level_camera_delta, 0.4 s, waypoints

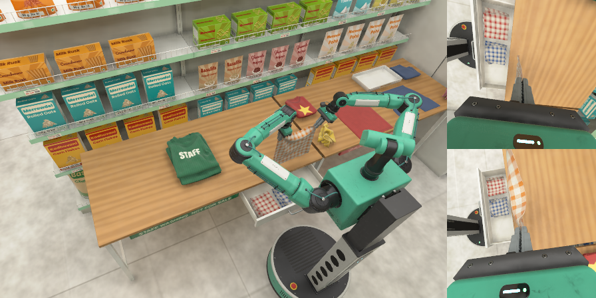R 617 1235 1210, -45 88 -16, -43 -5 90, 2. L 378 1230 1096, 1 100 6, -43 -5 90, 2. Base. Camera 2359, 3 77 63, 100 -4 0

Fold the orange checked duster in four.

R504507502496500504498 L497508498498500501498 B500500500
